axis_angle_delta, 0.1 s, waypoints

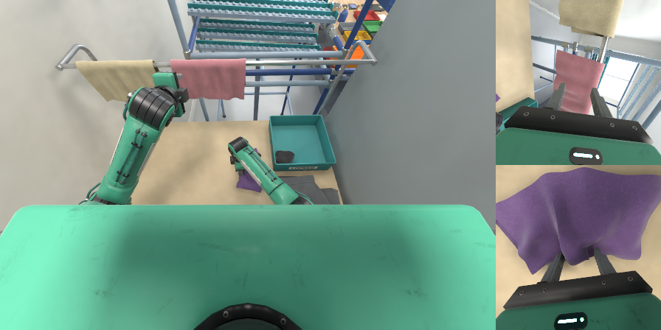R 527 43 19, 0 0 -100, -100 -9 0, 60. L 593 218 474, 91 1 -41, 41 0 91, 50. Base. Head 0 62. Camera 119 2 830, 47 0 -88, 0 -100 0

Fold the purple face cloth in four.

right position: 0.0 0.0 -0.2; rotation: -0.32 -0.87 -0.37 0.6; gripper: 6.2
left position: 0.0 -0.1 0.0; rotation: -0.95 -0.23 0.22 0.4
base: 0.0 0.0 0.1
head: -0.9 -0.2
